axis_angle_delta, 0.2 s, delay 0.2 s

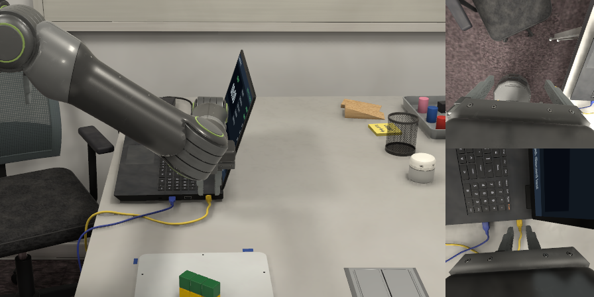R 416 -552 46, 24 2 -97, 5 -100 0, 26. L 604 -53 199, 0 0 -100, 0 -100 0, 110. Camera -1109 -566 778, 92 -1 -38, -1 -100 0

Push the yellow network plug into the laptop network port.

right position: -1.2 0.2 2.9; rotation: 0.37 0.90 -0.21 0.2; gripper: 5.3
left position: 0.0 0.0 0.0; rotation: -0.69 -0.63 -0.36 0.1
